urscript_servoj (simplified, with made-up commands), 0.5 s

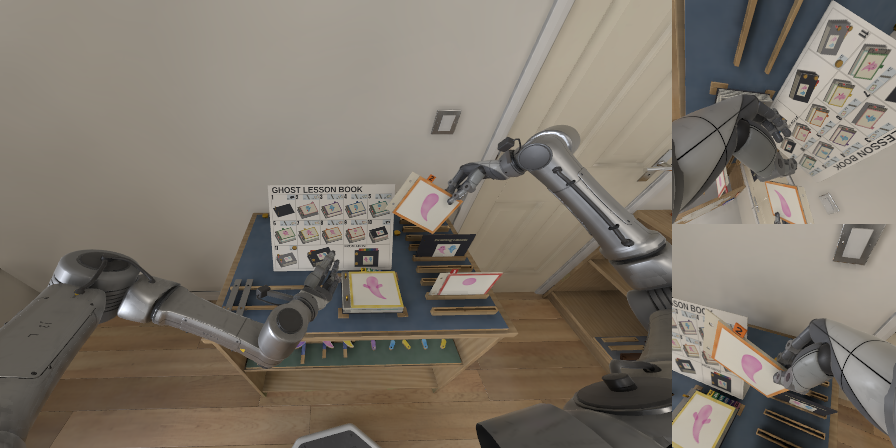R joints 18 68 5 110 81 -79 47, 591 -451 1087, -6 51 -86, 98 -15 -16, 0, tips 17 41 134, 25 57 136, 7 56 134, -11 55 132. L joints 67 32 -110 121 -26 -70 -73, 525 -88 981, 74 -62 28, -24 15 96, 36, tips 14 -25 134, 26 -77 135, 7 -77 135, -11 -43 71. Torso joints 756. Base. Head -12 41. Camera 137 -20 1462, 73 -15 -67, -20 -98 0
right: servoj([0.3178, 1.1941, 0.0895, 1.9244, 1.4162, -1.3825, 0.8119])
right: rq_move(255)
right: set_thumb([0.017, 0.041, 0.134])
right: set_index([0.025, 0.057, 0.136])
right: set_middle([0.007, 0.056, 0.134])
right: set_ring([-0.011, 0.055, 0.132])
left: servoj([1.1657, 0.5577, -1.9188, 2.1134, -0.4592, -1.2236, -1.2716])
left: rq_move(167)
left: set_thumb([0.014, -0.025, 0.134])
left: set_index([0.026, -0.077, 0.135])
left: set_middle([0.007, -0.077, 0.135])
left: set_ring([-0.011, -0.043, 0.071])
set_torso([0.756])
set_base([0.000, 0.000, 0.0000])
set_head([-0.2053, 0.7238])

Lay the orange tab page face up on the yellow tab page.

right: servoj([0.2801, 1.1306, 0.1261, 1.9534, 1.4859, -1.3529, 0.8774])
right: set_thumb([0.020, 0.067, 0.123])
right: set_index([0.022, 0.043, 0.130])
right: set_middle([0.006, 0.050, 0.131])
right: set_ring([-0.011, 0.051, 0.130])
left: servoj([1.2593, 0.5812, -2.0172, 2.0516, -0.5843, -1.1428, -1.4143])
left: rq_move(166)
left: set_ring([-0.011, -0.043, 0.070])
set_base([0.000, 0.000, 0.0004])
